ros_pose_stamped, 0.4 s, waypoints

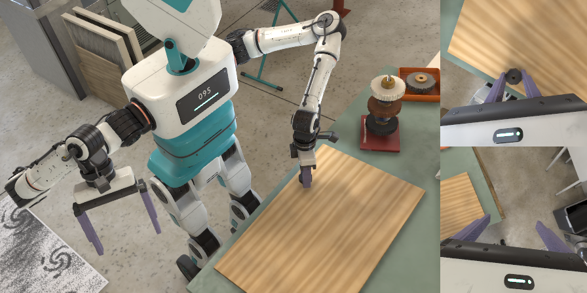R 367 -443 340, 31 -14 -94, -42 -91 0, 128. L 420 131 45, 0 0 -100, 73 -68 0, 43. Camera 982 -548 1166, -57 39 -72, 68 72 -15
right_pose: {position: {x: 0.3674, y: -0.4426, z: 0.3395}, orientation: {x: 0.962, y: -0.212, z: 0.169, w: 0.037}}
right_gripper: {position: 0.1280}
left_pose: {position: {x: 0.4201, y: 0.1305, z: 0.0454}, orientation: {x: 0.917, y: 0.400, z: 0.001, w: 0.001}}
left_gripper: {position: 0.0428}

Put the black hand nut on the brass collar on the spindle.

right_pose: {position: {x: 0.3674, y: -0.4427, z: 0.3398}, orientation: {x: 0.962, y: -0.212, z: 0.170, w: 0.037}}
left_pose: {position: {x: 0.4237, y: 0.1538, z: 0.1011}, orientation: {x: 0.861, y: 0.509, z: -0.002, w: -0.002}}
left_gripper: {position: 0.0328}
